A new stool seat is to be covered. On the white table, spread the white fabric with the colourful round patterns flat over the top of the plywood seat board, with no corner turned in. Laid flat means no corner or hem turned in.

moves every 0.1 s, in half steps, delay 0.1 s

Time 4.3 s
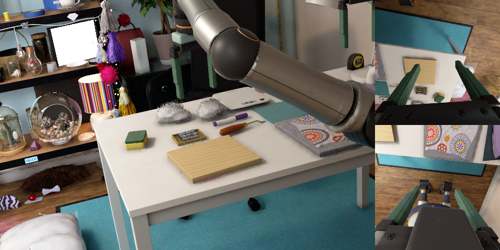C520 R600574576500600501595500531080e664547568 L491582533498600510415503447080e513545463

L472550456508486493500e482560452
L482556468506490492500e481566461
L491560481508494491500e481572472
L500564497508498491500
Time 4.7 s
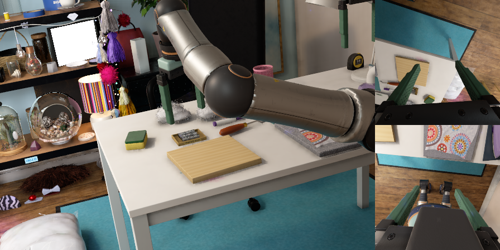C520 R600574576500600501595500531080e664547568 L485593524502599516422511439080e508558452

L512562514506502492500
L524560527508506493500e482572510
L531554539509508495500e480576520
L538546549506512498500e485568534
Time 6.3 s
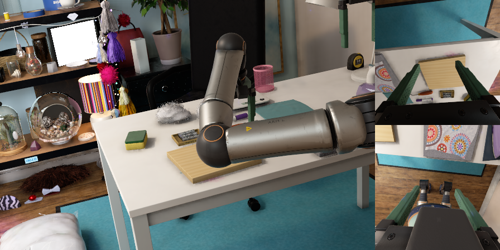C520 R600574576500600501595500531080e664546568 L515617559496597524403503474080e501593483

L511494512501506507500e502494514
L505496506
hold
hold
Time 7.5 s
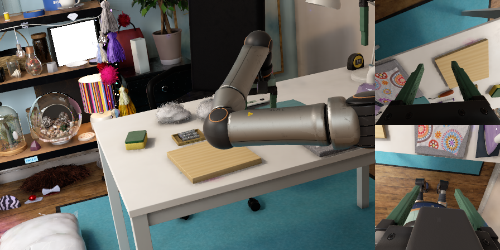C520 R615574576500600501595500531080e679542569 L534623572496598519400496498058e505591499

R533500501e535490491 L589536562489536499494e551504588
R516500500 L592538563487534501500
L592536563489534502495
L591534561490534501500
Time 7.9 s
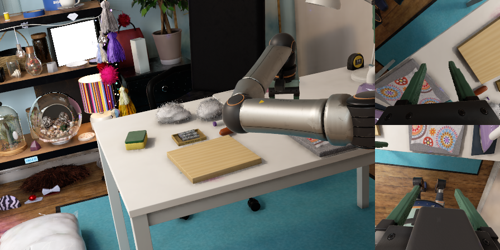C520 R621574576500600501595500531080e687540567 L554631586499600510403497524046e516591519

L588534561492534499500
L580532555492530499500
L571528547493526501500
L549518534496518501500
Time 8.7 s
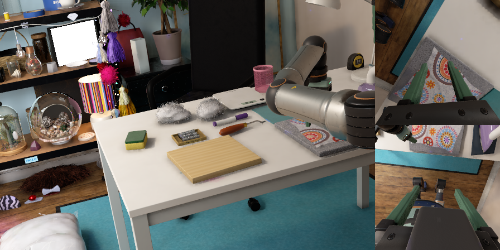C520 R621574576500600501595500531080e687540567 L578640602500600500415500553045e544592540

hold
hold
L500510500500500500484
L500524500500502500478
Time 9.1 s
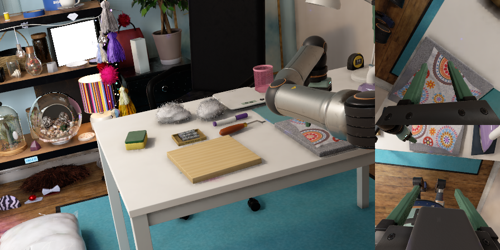C520 R621574576500600501595500531080e687540567 L578640602500600500415500553045e544592540

L502538499
L502546499500502500500
L502544499
L500538500
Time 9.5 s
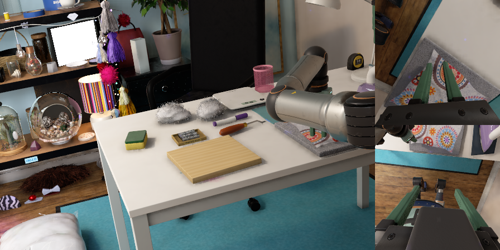C520 R621574576500600501595500531080e687540567 L578649602500600500416500555023e543596539

L500526500
L500514500
hold
hold
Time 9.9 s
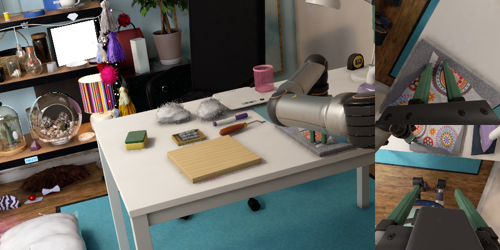C520 R621574576500600501595500531080e687540567 L578653602500600500416500555023e544599539

hold
L500504500500500500490
L500504500500500500490
L500504500500500500490
L499504498500500500493
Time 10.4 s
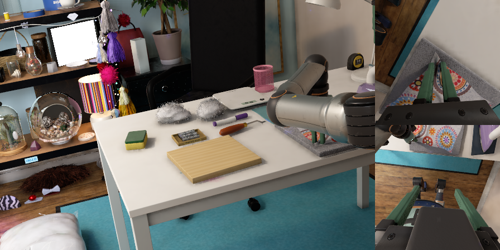C520 R621574576500600501595500531080e687540567 L578653602500600501416500555013e544599539

L499504498499500498494
hold
L502504499498500501495
Le500494500
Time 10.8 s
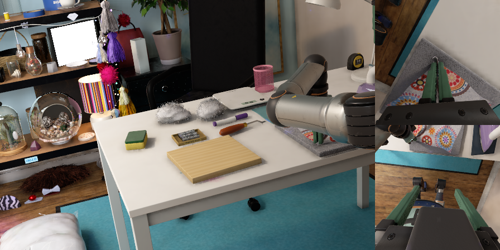C520 R621574576500600501595500531080e687540567 L578653602500600500416500555002e543599539

hold
hold
L492500494499502498500
L482494486500506500500
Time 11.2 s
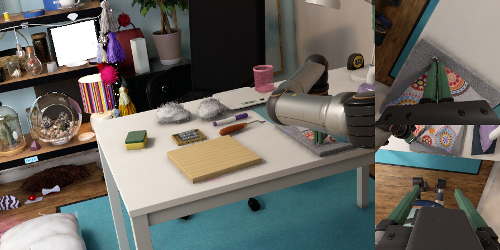C520 R621574576500600501595500531080e687539567 L578653602500600500416500555002e543598539

R500500500 L463488474500510500500
L444482461500516500500
L437486459500518500500
L451492468500516500500
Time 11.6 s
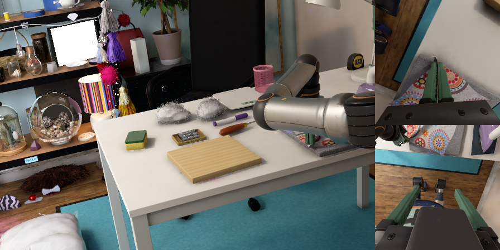C520 R621574576500600501595500531080e687540567 L569650595500600501422499562002e535598534

L470498481497510500500
hold
hold
hold
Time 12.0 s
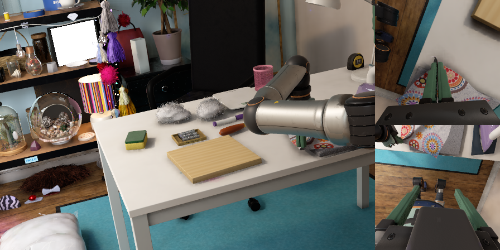C520 R621574576500600501595500531080e687540567 L563650592500600500426500567002e529598530

L500500500
L493500498500502500500
L481500490500506500500
L460500482500510500500
L436498476500516500500
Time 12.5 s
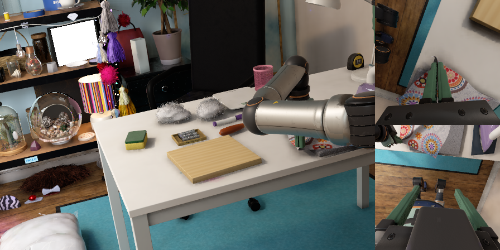C520 R621574576500600501595500531080e687539567 L562650591500600500427500568002e527598529

L419494475500522500500e453488456
L411486474500526500500
L406484478501526502500
L403484484503528503500
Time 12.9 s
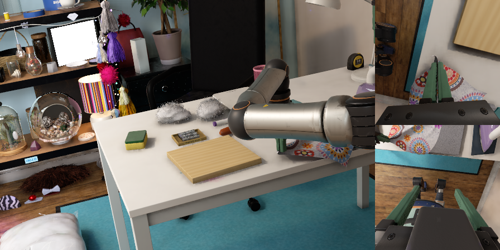C520 R621574576500600501595500531080e687540567 L545649586500600500438500578002e518596520

L407490491504530505500
L407494497508532509500
L412498500512530514500
L415498503513528515500
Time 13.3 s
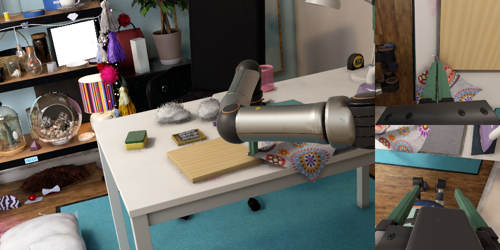C520 R621574576500600501595500531080e687540567 L525646584497600504457495590002e512594512

L420500509515528517500
L424500514515528517500
L425500515513528518500e487490477
L429500520513524518500
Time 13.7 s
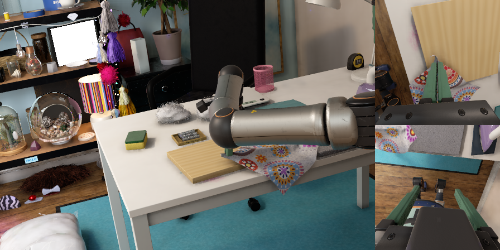C520 R621574576500600501595500531080e687540567 L507646585487598515478482596002e508594505

L442498519510520515500
L458500513506514510500
L477500507504508507500
L490500504
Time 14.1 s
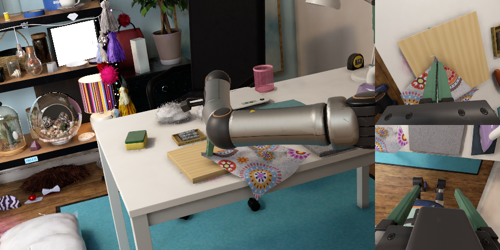C520 R621574576500600501595500531080e687540567 L495646589480595525495474596002e507593502

hold
hold
hold
hold
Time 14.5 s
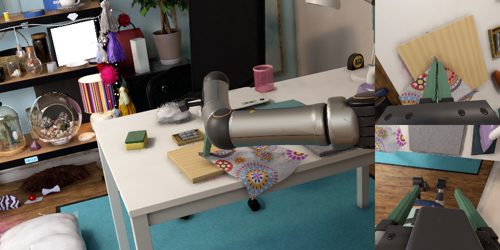C520 R621574576500600501595500531080e687540567 L493646589479594526497473596002e507593502

hold
L494500508500504500500
L482500519500510503500
L467500532500518506500
L453500544501524510500
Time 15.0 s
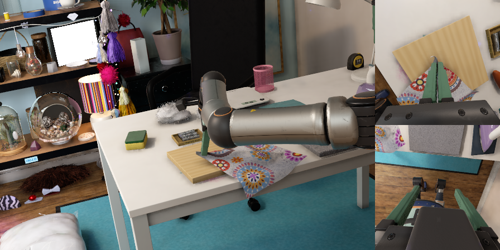C520 R621574576500600501595500531080e687540567 L490646592479594526502473596002e507593504

L447502552503526516500
L444504557507528520500
L445506556510526523500
L448508553514522525500
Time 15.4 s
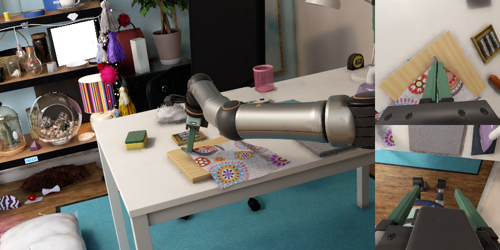C520 R621574576500600501595500531080e687540567 L479647604474591533525473593002e513593513

L452510548517518525500
L455510542520514525500
L458510537518512524500
L464508532517510522500
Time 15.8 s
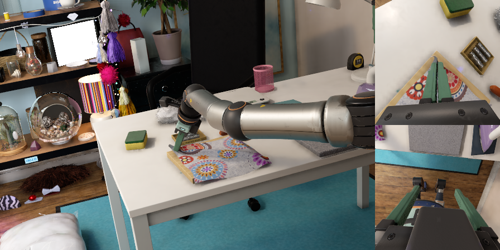C520 R621574576500600501595500531080e687540567 L469649613464580548541468585002e516595518

L474506522512506516500
L482504513508502512500
hold
L497502503
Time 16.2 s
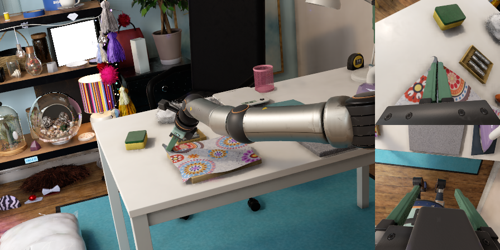C520 R621574576500600501595500531080e687540567 L464650618458572555548466581002e518598520

hold
hold
hold
L502500499500502500530
hold
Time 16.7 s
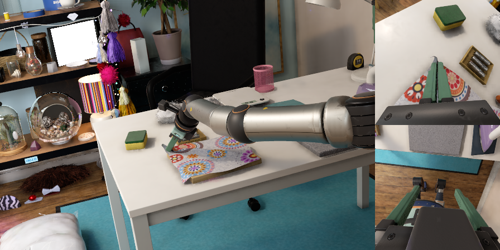C520 R621574576500600501595500531080e687540567 L464650618457572555548466581002e519598520

hold
hold
hold
hold
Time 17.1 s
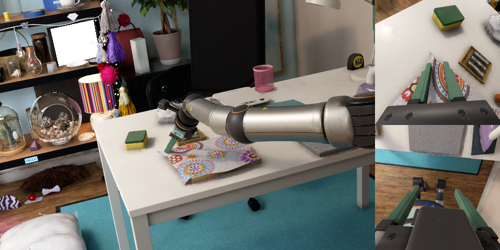C520 R621574576500600501595500531080e687540567 L464649618458572556549466580030e518598519

L502506499499498498500
L506506498493496501500
L512504495487494506500
L522504491478492511500
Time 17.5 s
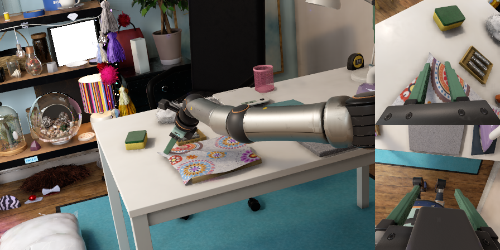C520 R621574576500600501595500531080e687540567 L464649618457572554548468582032e519598520

L529504488472488514500
L532502488471486515500
L526498488472488514500
L522504489480492510500
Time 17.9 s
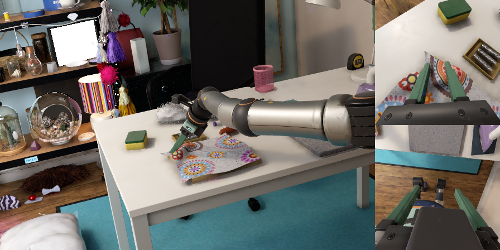C520 R621574576500600501595500531080e687540567 L470650615446575537544488589032e523596525

L519510491488494508500
L513514494
L510512496
L505512496499500498500
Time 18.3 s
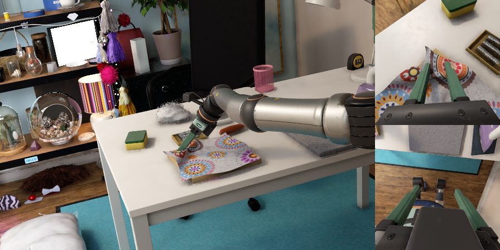C520 R621574576500600501595500531080e687540567 L473651614439575527540500592032e527596529

L502512499499500498522
hold
hold
hold
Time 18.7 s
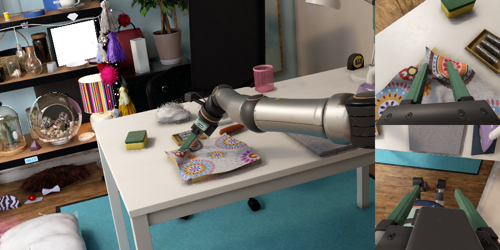C520 R621574576500600501595500531080e687540567 L474651614439575527540500592045e527596529

hold
hold
L502502496
L505490493500500497504
L511468491499500496500e477476480
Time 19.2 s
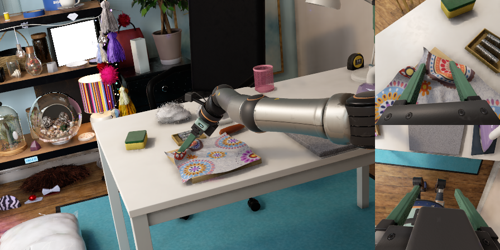C520 R621574576500600501595500531080e687540567 L475651613439575526540500592054e527596529

L520446483498500494507
L531438465494500487500
L539438447491500478505
L544438432488500471500
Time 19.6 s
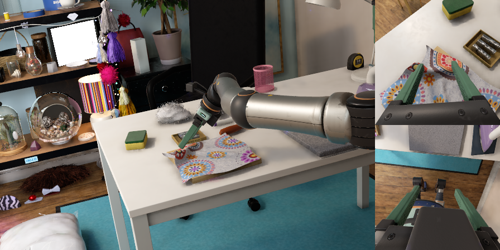C520 R621574576500600501595500531080e687540567 L479641609443578525540500592062e520590523

L549438422487500467500
L549440420487500467500
L546444425485500468500
L536458444488500474500
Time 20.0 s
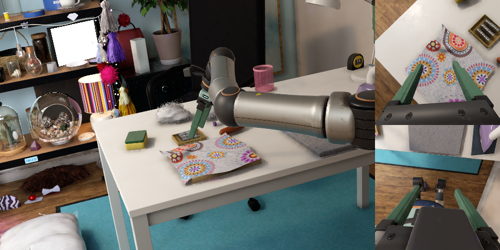C520 R621574576500600501595500531080e687540567 L488628593461591517540500592067e511584512

L523474466493502483506
L511486482
L505494493497500497497
hold
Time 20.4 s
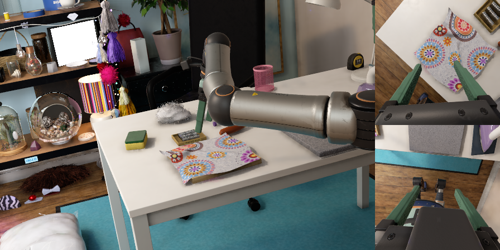C520 R621574576500600501595500531080e687540567 L494622585474596512541500591073e509582508

hold
hold
hold
L494506508503504503489
L485514516504508505477
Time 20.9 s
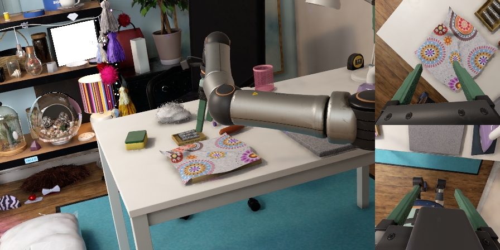C520 R621574576500600501595500531080e687540567 L494622584474596511540500592069e509582508

L473526527508514509500e498504501
L463532540511520512484
L456536547513524515500
L456540550515526517486
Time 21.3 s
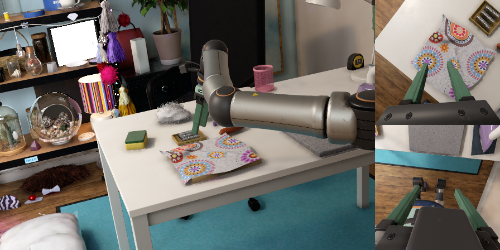C520 R621574576500600501595500531080e687540567 L488626590470593519549499587038e509583508

L453542552513528518500
L451542554513528518486
L454540551515526517500
L454542551515526517497
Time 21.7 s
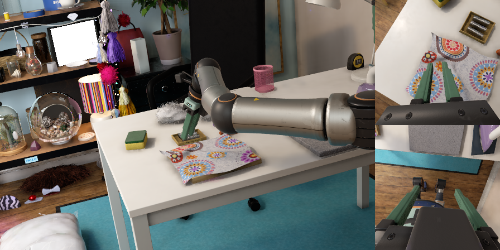C520 R621574576500600501595500531080e687540567 L479635601464587534566498575015e510588510

L460540546513524515500
L466538538512522514500
L477532525508514509500
L488530513504506505500
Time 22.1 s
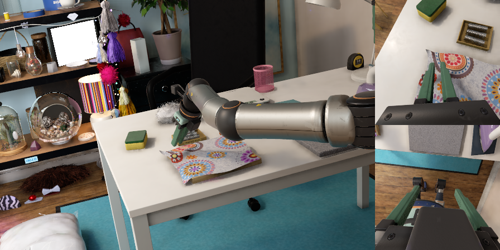C520 R621574576500600501595500531080e687540567 L470644611463579548579500562012e513594513

L498530507
L498526501
L500520500
L500512500
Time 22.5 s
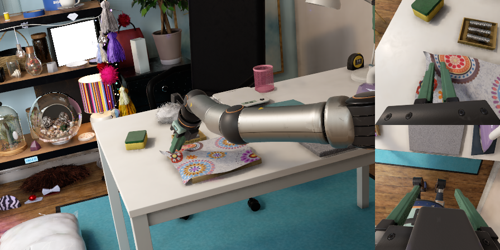C520 R621574576500600501595500531080e687540567 L469650613462578550580500560012e514597515

hold
L500506500
L500506503
L500506506
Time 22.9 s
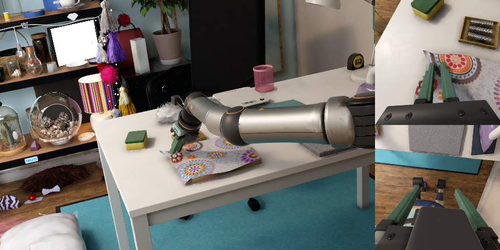C520 R621574576500600501595500531080e687540567 L469651613462577551580500560012e515597515

L498506513
L498506515
L499506514
L499508508
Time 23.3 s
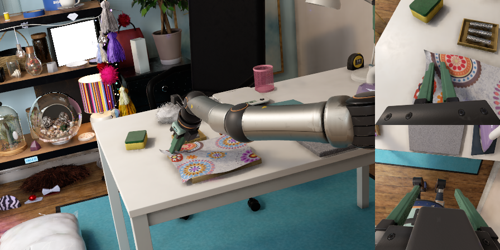C520 R621574576500600501595500531080e687540567 L468651615462578550580500560012e517597519

hold
hold
L500498500
L503488500499502498500
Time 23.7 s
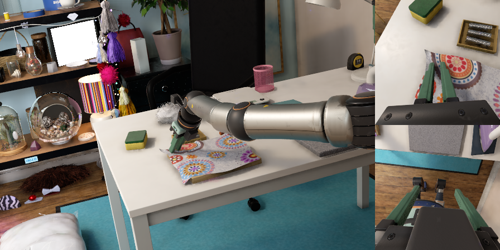C520 R621574576500600501595500531080e687540567 L468651616462577550580500560012e519597521

L510474496497502497500
L522466491495500494500
L544474483485500489500
L568488475478500484500
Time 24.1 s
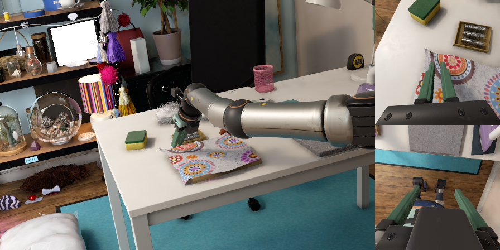C520 R621574576500600501595500531080e687540567 L471646615465580548580500559012e517595519

L583496467474500480500e495478497
L587502463473500478500
L593502464470500478500
L595502462470500478500
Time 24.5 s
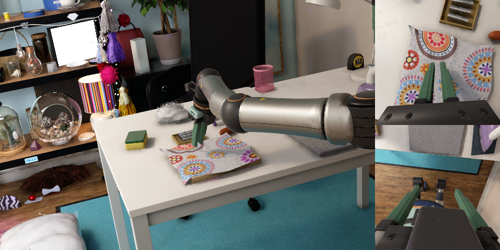C520 R621574576500600501595500531080e687539567 L489645608477592532580500559012e516591518

L596502464470500478500
L593502464469500477500
L586502467473500478500
L573506471477500483500
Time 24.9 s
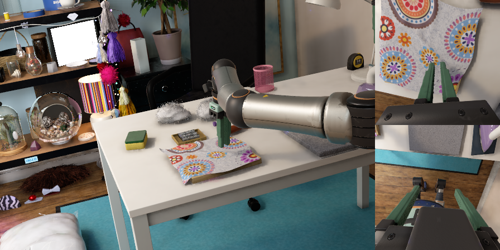C520 R621574576500600501595500531080e687540567 L509645600492599510580500560012e519590522

L550516478484500488500
L528522489491500492500
L513526494
L504526499
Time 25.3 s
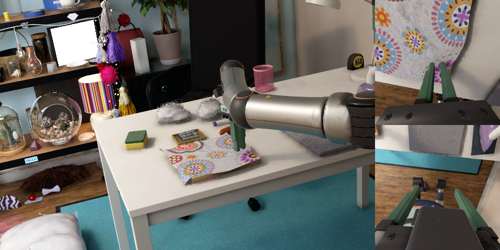C520 R621574576500600501595500531080e687540567 L518649596500600500580500560012e521591524

L500520500
L498512501
L498506501
hold
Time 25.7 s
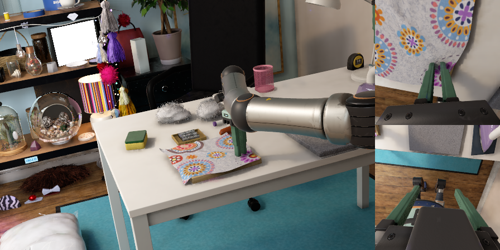C520 R621574576500600501595500531080e687540567 L518652596500600500580500560012e521593524

L504502502500498500500
L510502505500496500500
L512502508500494500500
L512502508500494500500
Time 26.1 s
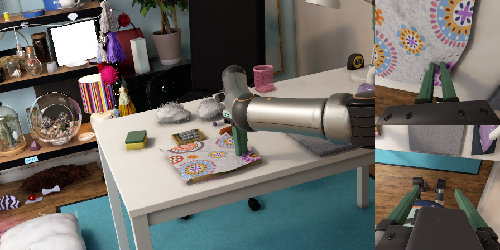C520 R621574576500600501595500531080e687540567 L520653597500600500579500561012e522593524

L508502506
hold
hold
hold
L500494500
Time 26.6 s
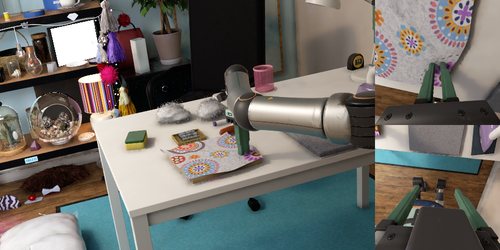C520 R621574576500600501595500531080e687540567 L521652597500600500578500563012e523593526

L500484500500500500505
L500468497
L502454493500500500517e492476497
L507446483e481472482
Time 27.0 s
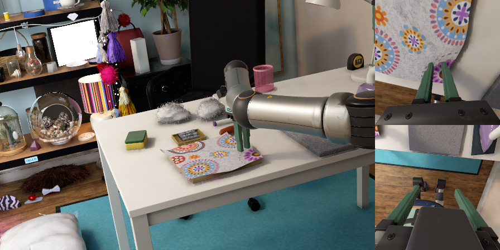C520 R621574576500600501595500531080e687540567 L521648597500600500578500563021e523592525

L515446466499500498523
L523446445
L529446430500500500523
L532450421
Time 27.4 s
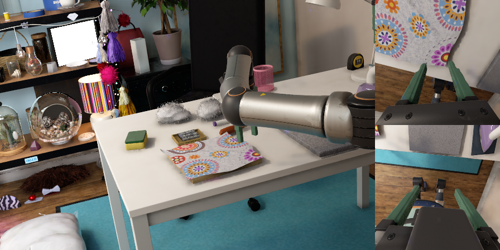C520 R621574576500600501595500531080e687540567 L525636588500600500578500563053e517587519

L534452420500500500512
L533454423
Re502500499 L529458430497500500500e477474456
L522470449e485470468
